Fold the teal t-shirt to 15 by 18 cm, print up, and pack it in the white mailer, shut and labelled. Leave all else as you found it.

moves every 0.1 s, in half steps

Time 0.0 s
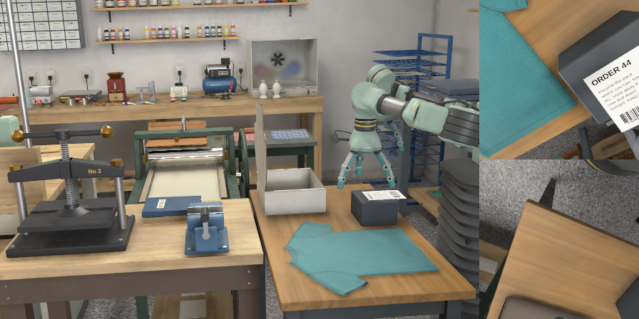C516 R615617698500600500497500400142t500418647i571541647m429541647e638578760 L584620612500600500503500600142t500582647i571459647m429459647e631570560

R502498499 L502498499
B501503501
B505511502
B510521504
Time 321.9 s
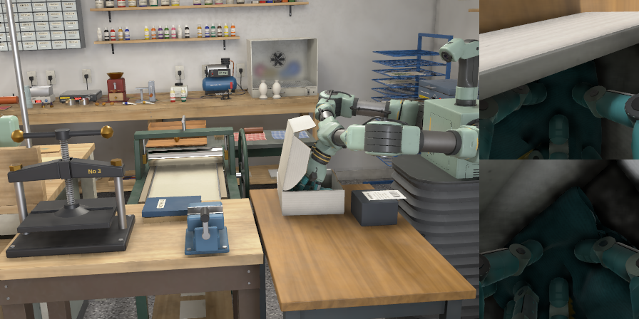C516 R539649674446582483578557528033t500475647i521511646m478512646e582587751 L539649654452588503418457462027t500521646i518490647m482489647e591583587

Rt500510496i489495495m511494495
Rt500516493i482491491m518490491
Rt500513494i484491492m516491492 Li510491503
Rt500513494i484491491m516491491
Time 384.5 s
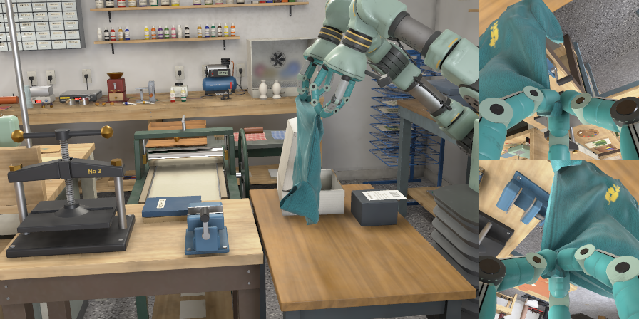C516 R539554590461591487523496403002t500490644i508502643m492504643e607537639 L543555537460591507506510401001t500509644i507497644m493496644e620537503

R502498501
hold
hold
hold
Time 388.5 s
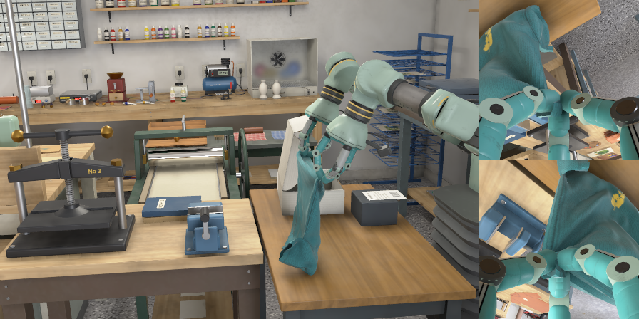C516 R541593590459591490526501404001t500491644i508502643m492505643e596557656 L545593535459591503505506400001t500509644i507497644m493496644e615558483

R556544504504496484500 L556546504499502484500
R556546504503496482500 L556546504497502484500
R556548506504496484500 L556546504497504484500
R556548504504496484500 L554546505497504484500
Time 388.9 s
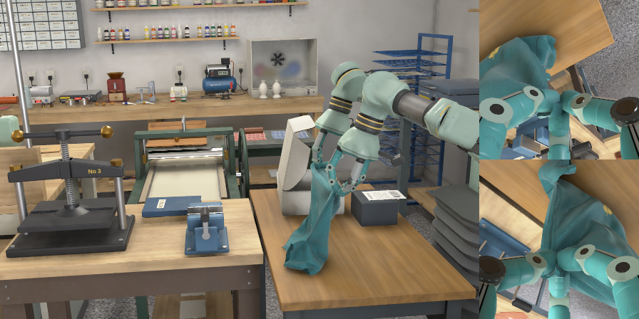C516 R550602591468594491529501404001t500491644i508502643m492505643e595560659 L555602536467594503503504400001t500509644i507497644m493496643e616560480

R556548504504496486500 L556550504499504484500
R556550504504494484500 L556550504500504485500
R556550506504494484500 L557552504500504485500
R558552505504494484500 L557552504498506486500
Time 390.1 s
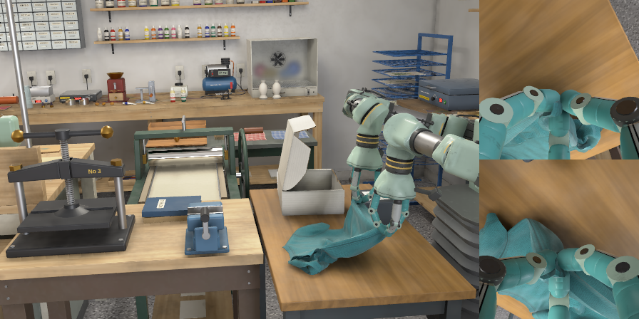C516 R578628593491599495537499407001t500491644i508502643m492504643e592574665 L583628538490599503497503400001t500509644i507497644m493496643e616572472

R551540503502494493500 L554540505500506492500
R554540505502494493500 L554540505500506492500
R556542504502494491500 L556542504500506492500
R556542504502496491500 L555542502500506492500
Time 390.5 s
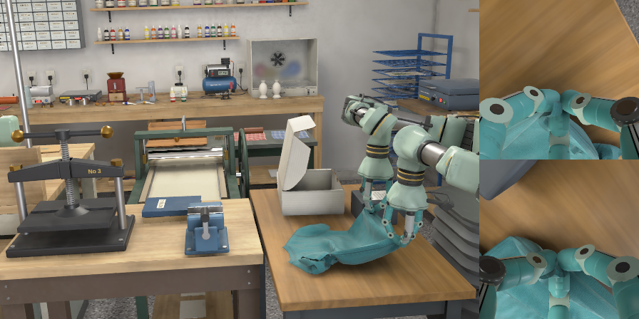C516 R588636593496600496540498408001t500491644i508502643m492504643e591579666 L592636539495600503493503400001t500509644i507497644m493496643e616577471

R554542505502496491500 L553542503500506492500
R552540505502496493500 L553540503500506492500
R551538503502496493500 L551538503498506492500
R549536504502496493500 L549536504498506492500
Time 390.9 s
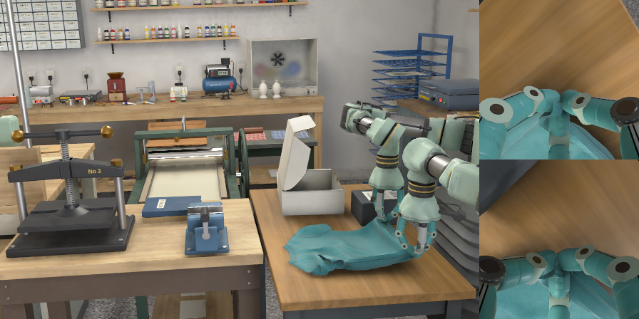C516 R596643594500600497542498409001t500491644i508502643m492504643e590584665 L601643539499600503490503401001t500509644i507497644m493496643e616582469

R545534503502496493500 L545532503498504494500
R539530505 L541530504500504494500
R534526502501496496500 L534524502
R530520503 L528520502499504496500
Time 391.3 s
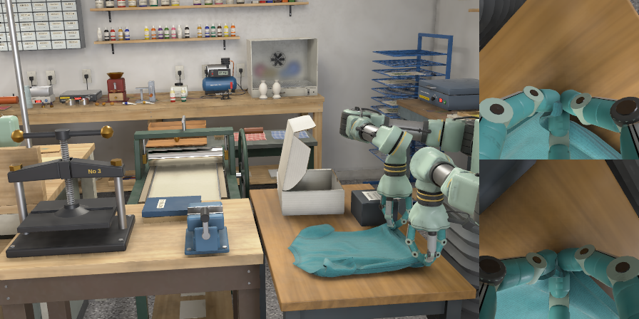C516 R603649595503600498544497410001t500491644i508502643m492504643e589589665 L607648540503600502488503401001t500509644i507497644m493496643e615586470

R523514501 L521514502499502498500
R515508502499498498500 L515508502499502498500
L511504501
L504500501
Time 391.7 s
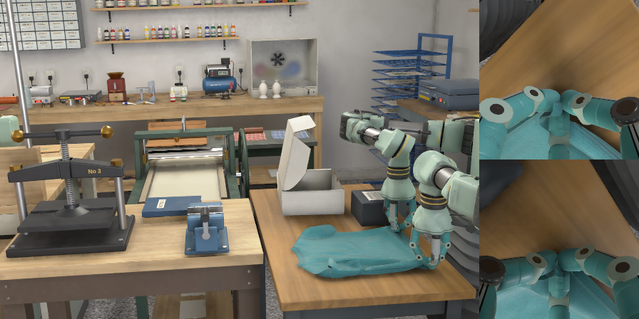C516 R605650595504600498545496411001t500491644i508502643m492504643e588591664 L610650540504600502487503401001t500509644i507497644m493496643e614588470

R502498501
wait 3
Lt500483489i477512482m522513483
Lt500495496i491504493m509505494
Lt500509501i507495500m492496501
Lt500514502i513491502m486492503
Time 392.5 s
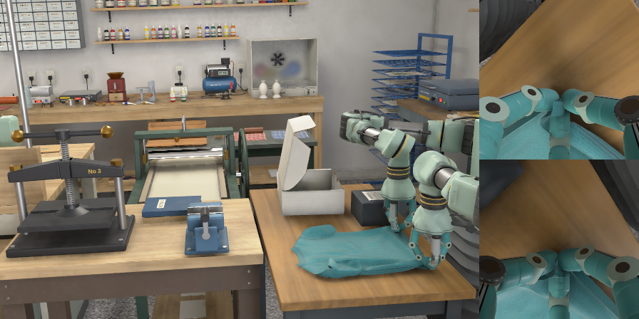C516 R605650595504600498545496411001t500491644i508502643m492504643e589591664 L610650540504600502487503401008t500514644i510495644m490495643e614588470

Lt500515503i514490503m485491504
L502498501t500508501i509494502m491494502
Li503498501m497498501
Lt500499500
hold
L502500501
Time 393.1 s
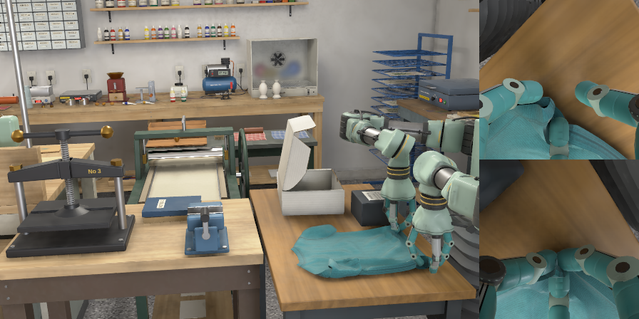C516 R605650595504600498545496411001t500491644i508502643m492504643e589591664 L610650540504600502487503401033t500524646i521488647m479488647e614588470

hold
L502502501
hold
hold
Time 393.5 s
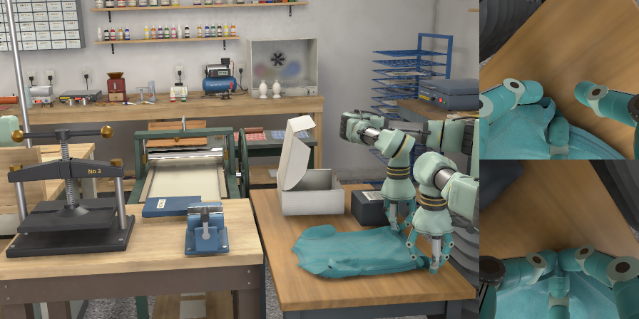C516 R605650595504600498545496411001t500491644i508502643m492504643e589591664 L610651540504600502487503401032t500524646i521488647m479488647e614588470

L502494499
L502482499
L500468500
L498452501
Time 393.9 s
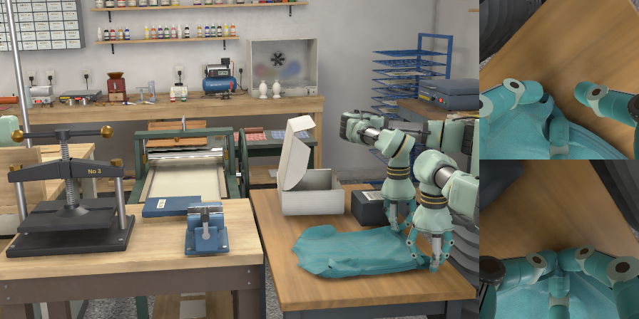C516 R605650595504600498545496411001t500491644i508502643m492504643e589591664 L610649540504600502487503401032t500524646i521488647m479488647e615587470

L498444501
L498444501
L492452502
L485464505
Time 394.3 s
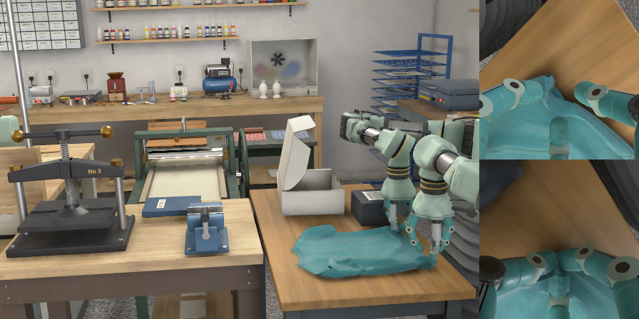C516 R605650595504600498545496411001t500491644i508502643m492504643e589591664 L609640540504600502487503401032t500524646i521488647m479488647e616581470

L469472509500498500500
L455476516501496502500e491480517
L437478521503494503500
L426480526503494503500
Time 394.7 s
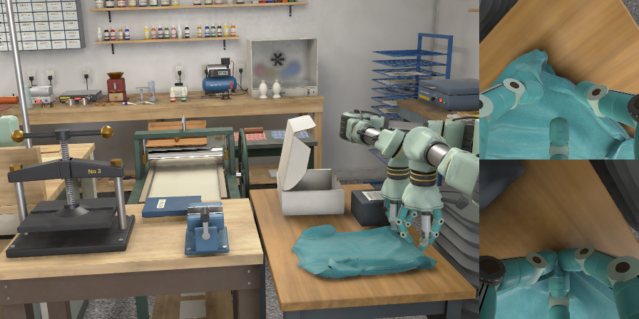C516 R605650595504600498545496411001t500491644i508502643m492504643e589591664 L602636542503600503489503401032t500524646i521488647m479488647e614578472

L417482529503494503500
L412484535502492506500
L409486538502492506500
L412488539502492506500
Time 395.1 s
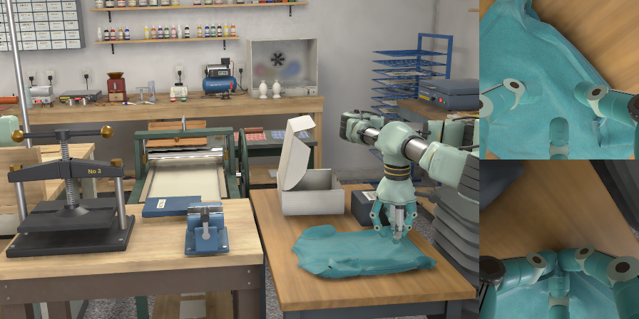C516 R605650595504600498545496411001t500491644i508502643m492504643e589591664 L586633547501600504493504400032t500524646i521488647m479488647e610576479

L418490539504492505500
L426492539504492505500
L436494544
L444498550501494504500
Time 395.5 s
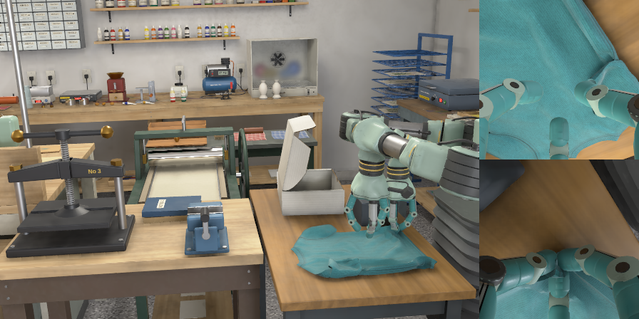C516 R605650595504600498545496411001t500490644i508502643m492504643e589591664 L572632554499600506497506400032t500524646i521488647m479488647e605576488

L450502563499494502500
L452508575499492502500
L454510589499494502500
L454514597499494502500
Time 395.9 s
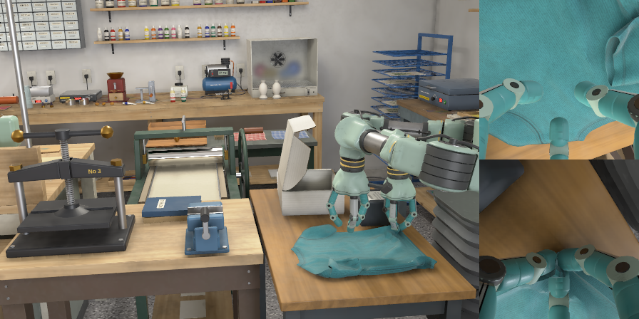C516 R605650595504600498545496411001t500490644i508502643m492504643e589591664 L563633566498600505501505400032t500524646i521488647m479488647e599576502

L456514603499494502500
L458518604499494502500
L462518603499494502500
L467518600501494502500
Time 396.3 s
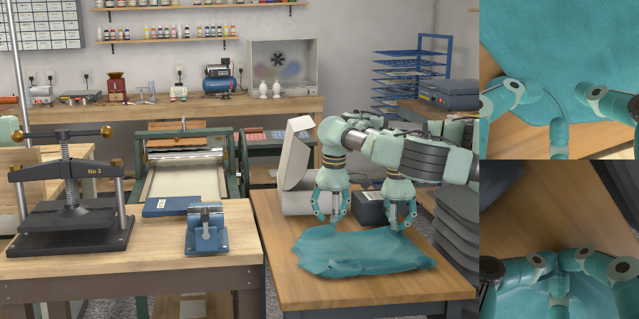C516 R605650595504600498545496411001t500490644i508502643m492504643e589591664 L555637584497600504505504400032t500524646i521488647m479488647e595579522

L471514592501494502500
L476512580
L481510562
L488508543501498502500
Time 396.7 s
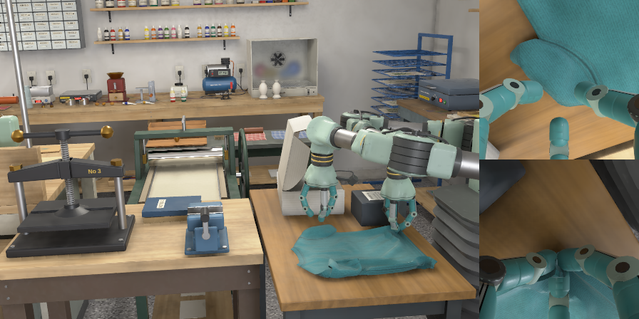C516 R605650595504600498545496411001t500490644i508502643m492504643e589591664 L550640599497600504507504400032t500524646i521488647m479488647e595581540

L495504525
L499500511
hold
L502496499501500502500
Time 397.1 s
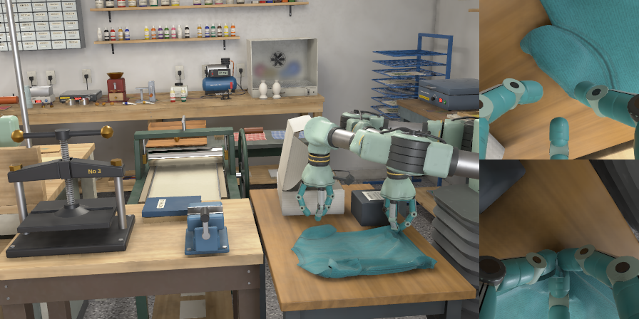C516 R605650595504600498545496411001t500490644i508502643m492504643e588591664 L548640602497600504508504400032t500524646i521488647m479488647e595582545

hold
hold
L504500499500498500500
L504504499500496500500
L502510499500494500500
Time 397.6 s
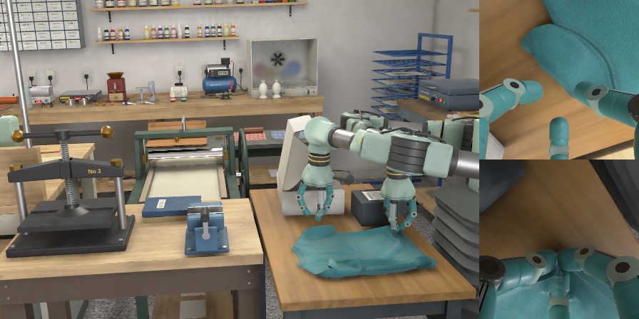C516 R605650595504600498545496411001t500490644i508502643m492504643e589591664 L548641602496600504509504400032t500524646i521488647m479488647e595582545

L502516499500492500500
L502522499500488500500
L502526499500488500500
L500528500500486500500
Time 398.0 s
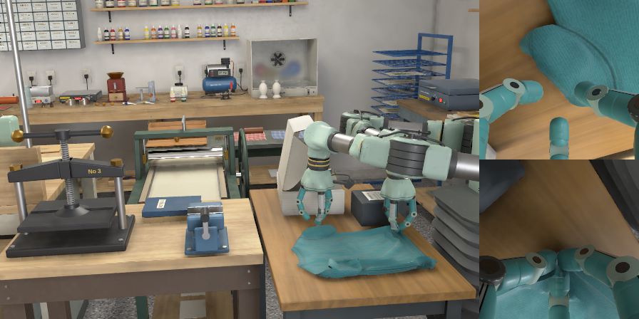C516 R605650595504600498545496411001t500490644i508502643m492504643e589591664 L548644603496600503515504401032t500524646i521488647m479488647e595585546

L501526502500486500500
L501524502500486500500
L502522499500488500500
L502516499500492500500
